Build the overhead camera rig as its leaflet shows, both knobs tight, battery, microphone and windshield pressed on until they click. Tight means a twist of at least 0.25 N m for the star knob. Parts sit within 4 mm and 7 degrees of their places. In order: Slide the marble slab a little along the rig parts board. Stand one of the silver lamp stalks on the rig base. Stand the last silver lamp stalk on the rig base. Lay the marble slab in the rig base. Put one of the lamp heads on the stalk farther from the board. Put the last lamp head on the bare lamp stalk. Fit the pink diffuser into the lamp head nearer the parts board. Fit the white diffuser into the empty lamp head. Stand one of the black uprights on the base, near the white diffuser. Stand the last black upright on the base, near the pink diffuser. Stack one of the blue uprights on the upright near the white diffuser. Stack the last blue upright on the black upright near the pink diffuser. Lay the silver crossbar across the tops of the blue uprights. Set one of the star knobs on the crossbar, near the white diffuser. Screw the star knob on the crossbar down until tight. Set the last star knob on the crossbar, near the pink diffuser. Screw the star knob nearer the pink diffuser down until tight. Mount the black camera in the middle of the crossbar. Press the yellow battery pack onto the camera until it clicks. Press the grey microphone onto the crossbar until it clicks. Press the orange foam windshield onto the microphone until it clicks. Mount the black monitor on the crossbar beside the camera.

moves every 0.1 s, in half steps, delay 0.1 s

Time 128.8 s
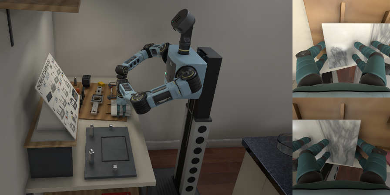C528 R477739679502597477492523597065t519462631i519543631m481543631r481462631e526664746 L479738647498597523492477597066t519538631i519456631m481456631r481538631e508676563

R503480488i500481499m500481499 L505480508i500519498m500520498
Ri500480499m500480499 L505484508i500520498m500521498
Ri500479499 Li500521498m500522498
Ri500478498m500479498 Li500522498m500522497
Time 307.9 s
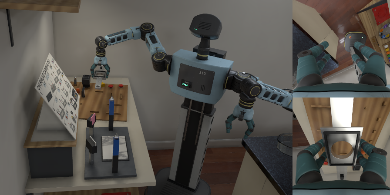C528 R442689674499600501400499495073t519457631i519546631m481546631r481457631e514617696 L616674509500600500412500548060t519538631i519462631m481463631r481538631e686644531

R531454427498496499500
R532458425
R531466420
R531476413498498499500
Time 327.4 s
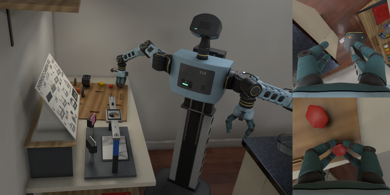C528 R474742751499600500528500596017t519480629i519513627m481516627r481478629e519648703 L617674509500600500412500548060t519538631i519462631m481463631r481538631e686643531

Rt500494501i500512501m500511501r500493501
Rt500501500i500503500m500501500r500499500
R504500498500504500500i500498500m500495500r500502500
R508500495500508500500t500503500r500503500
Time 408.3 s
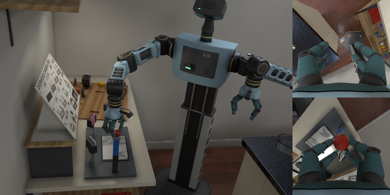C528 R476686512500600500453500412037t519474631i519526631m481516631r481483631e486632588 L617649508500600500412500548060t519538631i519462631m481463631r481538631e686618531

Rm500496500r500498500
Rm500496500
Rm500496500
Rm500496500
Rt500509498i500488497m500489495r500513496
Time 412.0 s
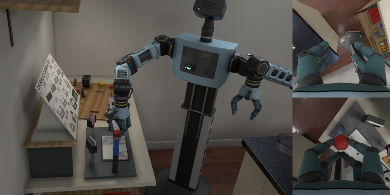C528 R483686513500600501425499566031t519477630i519524631m481504631r481493631e486637590 L617649508500600500412500548060t519538631i519462631m481463631r481538631e686618531

R507498497500548500500
R505498496500548500500
R505498496499548502500
R505498496500548500500
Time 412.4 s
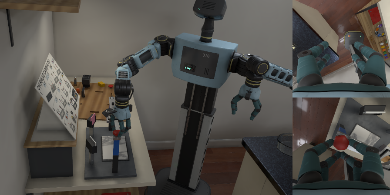C528 R484686513500600501446499584031t519477630i519524631m481504631r481493631e488638589 L617649508500600500412500548060t519538631i519462631m481463631r481538631e686618531

R505498496500548500500
R503498495500550500500
R502498497499550502500
R501498496499550502500
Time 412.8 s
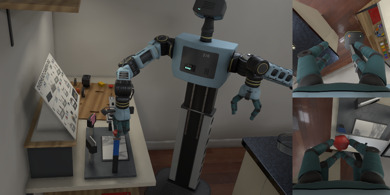C528 R485686511500600501472499596031t519477630i519524631m481504631r481493631e489638587 L617649508500600500412500548060t519538631i519462631m481463631r481538631e686618531

R501498496500548500500
R501498496500548500500
R501498496500548500500
R501498496499548502500
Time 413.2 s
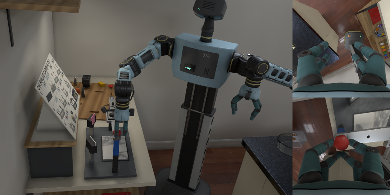C528 R485686510500600501498499600031t519477630i519524631m481504631r481493631e491638586 L617649508500600500412500548060t519538631i519462631m481463631r481538631e686618531

R501498496499548502500
R498498496500548500500
R498498496500548500500
R498498496500548500500
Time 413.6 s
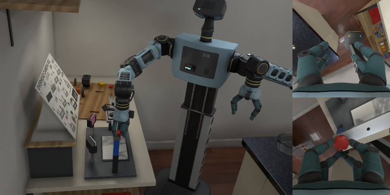C528 R485686509500600501529499596031t519477630i519524631m481504631r481493631e492637585 L617649508500600500412500548060t519538631i519462631m481463631r481538631e686618531

R498498496500550500500
R498498496500550500500
R495498497499550502500
R495498497499548502500
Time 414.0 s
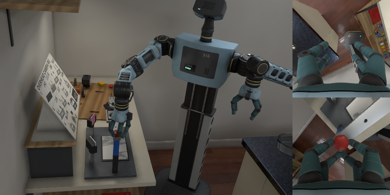C528 R484686508500600501555499583031t519477630i519524631m481504631r481493631e494637583 L617649508500600500412500548060t519538631i519462631m481463631r481538631e686618531

R494498498499548502500
R496498499500546500500
R496498499500542500500
R497498501500532500500
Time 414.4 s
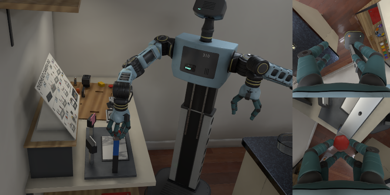C528 R483686507500600501576500564031t519477630i519524631m481504631r481493631e495636582 L617649508500600500412500548060t519538631i519462631m481463631r481538631e686618531

R499498502500520500500
hold
hold
hold
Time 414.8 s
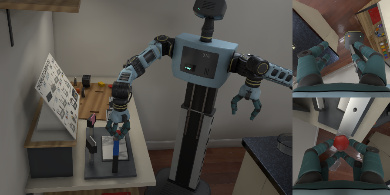C528 R483686506500600501585499552031t519477630i519524631m481504631r481493631e495636582 L617649508500600500412500548060t519538631i519462631m481463631r481538631e686618531

R499498502500508500500
R499498502500516500500
R497498501500524500500
R496498502500528500500
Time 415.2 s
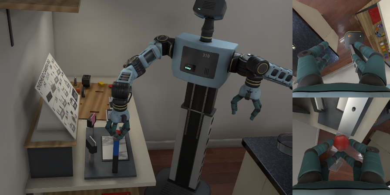C528 R482686506500600501588499548031t519477630i519524631m481504631r481493631e496635581 L617649508500600500412500548060t519538631i519462631m481463631r481538631e686618531

R496498502500532500500
R496498502499534502500
R496498502499534502500
R496498502500532500500
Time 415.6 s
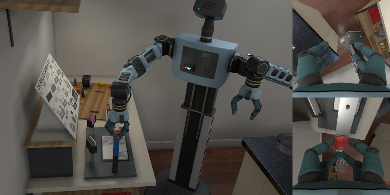C528 R482686505500600501595500531031t519477630i519524631m481504631r481493631e496635581 L617649508500600500412500548060t519538631i519462631m481463631r481538631e686618531

R496498502500530500500
R498498503500526500500
R498498503500518500500
R499498504
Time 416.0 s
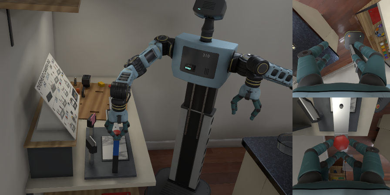C528 R481686505500600501599500514031t519477630i519524631m481504631r481493631e497634580 L617649508500600500412500548060t519538631i519462631m481463631r481538631e686618531

Rt500516495i500475491m500476485r500523486
Rt500519493i500471487m500472481r500527482
Rt500522491i500466484m500468477r500531478
Rt500525489i500462480m500465472r500534474
R499498504498506499500t500528487i500457475m500461466r500539468
R498498503498518499500i500458475m500462467r500538468
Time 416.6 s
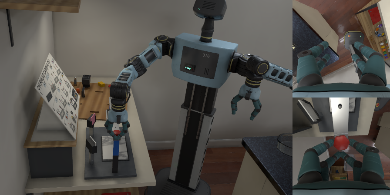C528 R481686505500600501599500512030t519478630i519524631m481503631r481494631e497634580 L617649508500600500412500548060t519538631i519462631m481463631r481538631e686618531

R498498503500528500500t500521492i500465483m500468476r500532477
R495498504500538500500t500515495i500473489m500475484r500525485
R495498504499542502500t500512496i500477492m500479487r500521488
R494498506499546502500
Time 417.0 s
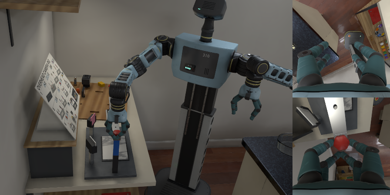C528 R480686505501600501600499495030t519477630i519524631m481503631r481493631e497634580 L617649508500600500412500548060t519538631i519462631m481463631r481538631e686618531

R494498506500546500500e509500494
R494498506500546500500
R494498506500546500500
R496498507500546500500t500517495i500473489m500474483r500526484
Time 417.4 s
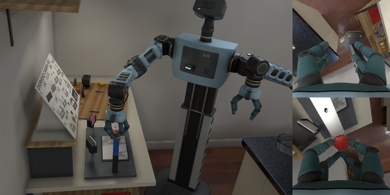C528 R479686505501600500595500469031t519477630i519524631m481503631r481493631e497635580 L617649508500600500412500548060t519538631i519462631m481463631r481538631e686618531

R496498507500544500500t500520493i500469486m500470479r500530480
R496498507500540500500t500523491i500465482m500467475r500533476
R496498507500530500500t500526489i500461479m500464471r500536472
Rt500529487i500458475m500461466r500539468
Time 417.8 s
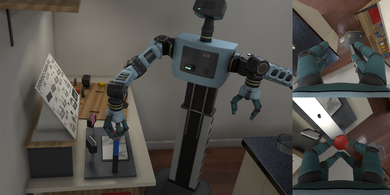C528 R478686506501600500584500446030t519477630i519523630m481503631r481493631e497635580 L617649508500600500412500548060t519538631i519462631m481463631r481538631e686618531

Rt500530486i500456473m500460464r500540465
R502498504500502500500
hold
hold
R499498504500512500500
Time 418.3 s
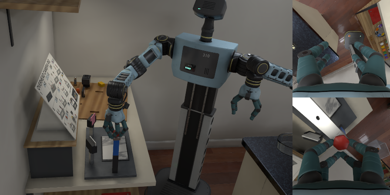C528 R478686506501600500582500442030t519477630i519523630m481502631r481493631e497635581 L617649508500600500412500548060t519538631i519462631m481463631r481538631e686618531

R498498506500524500500
R496498507500534500500
R496498507500540500500
R495498508500544500500
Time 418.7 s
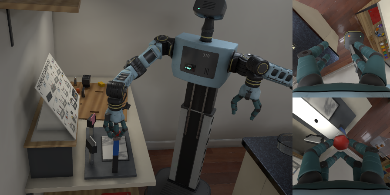C528 R477686506501600500573500432030t519477630i519523630m481502631r481493631e497636581 L617649508500600500412500548060t519538631i519462631m481463631r481538631e686618531

R496496509500546500500
R496498509500546500500
R498498511500546500500
R498498511500546500500
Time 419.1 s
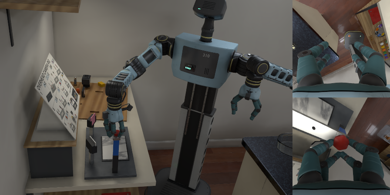C528 R476686507501600500553500415030t519477630i519523630m481502631r481493631e496636581 L617649508500600500412500548060t519538631i519462631m481463631r481538631e686618531

R498496511500546500500
R499496509500542500500
R499498509500536500500
R500498507500524500500
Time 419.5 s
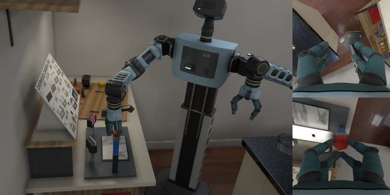C528 R476686508500600500530500405030t519477630i519523631m481502631r481493631e495638583 L617649508500600500412500548060t519538631i519462631m481463631r481538631e686618531

hold
hold
hold
R501498503500502500500t500523491i500465482m500468475r500533476
Rt500508498i500487496m500488494r500513494
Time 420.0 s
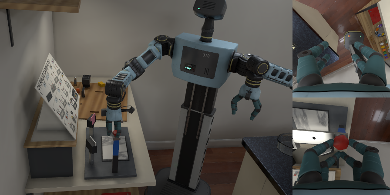C528 R476686509500600500522500403030t519477630i519523631m481503631r481493631e495638583 L617649508500600500412500548060t519538631i519462631m481463631r481538631e686618531

Rt500499500i500501500m500501500r500499500
Rt500497500i500503500m500503500r500497500
Rt500496500i500505500m500505500r500495500
Rt500484500i500516500m500525500r500475500
Rt500482500i500513500m500528500
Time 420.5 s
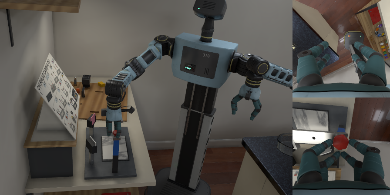C528 R476686508500600500522500402038t519472630i519527631m481507631r481489631e495638583 L617649508500600500412500548060t519538631i519462631m481463631r481538631e686618531

Rt500490500i500506500
Rt500502500i500499500
Rt500508500
Rt500506501
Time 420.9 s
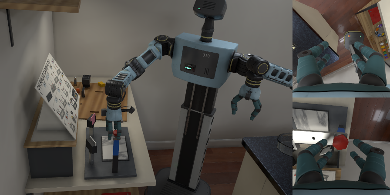C528 R476686508500600500522500402060t519460630i519536631m481532631r481467632e495638583 L617649508500600500412500548060t519538631i519462631m481463631r481538631e686618531

hold
hold
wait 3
R501498503500486500500
R502498501500470500500
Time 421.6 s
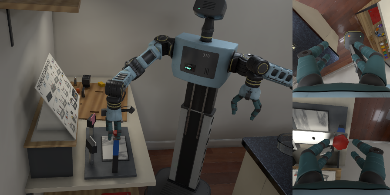C528 R476686508500600500522500402052t519465631i519534631m481534631r481466631e495638583 L617649508500600500412500548060t519538631i519462631m481463631r481538631e686618531

R504498498500448500500
R506500494498428499500
R507500493498410499500
R510500492500396500500
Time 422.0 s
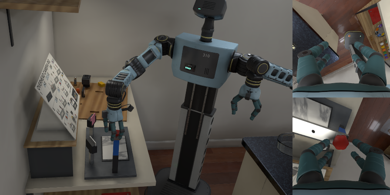C528 R476686507501600500551500414052t519465631i519534631m481534631r481466631e495637582 L617649508500600500412500548060t519538631i519462631m481463631r481538631e686618531

R512498493499388502500
R515498495499384502500
R514500500500384500500e508502495
R516500501500384500500
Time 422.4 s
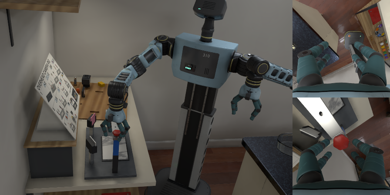C528 R479686506500600500593500463052t519465631i519534631m481534631r481466631e496635581 L617649508500600500412500548060t519538631i519462631m481463631r481538631e686618531

R517500504500384500500
R518498505500384500500
R518500509500384500500
R517500511500384500500
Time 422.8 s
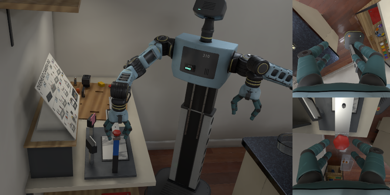C528 R481686506500600500595500530052t519466631i519534631m481534631r481466631e496636581 L617649508500600500412500548060t519538631i519462631m481463631r481538631e686619531

R515500514498382499500
R511498517498384499500
R510500518500384500500
R507500519500384500500
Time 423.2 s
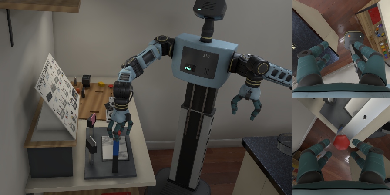C528 R484686507500600500555501583052t519466631i519534631m481534631r481466631e493637584 L617649508500600500412500548060t519538631i519462631m481463631r481538631e686619531

R506500520500384500500
R500498522500384500500
R500498522500392500500e488504514
R497500519501404498500
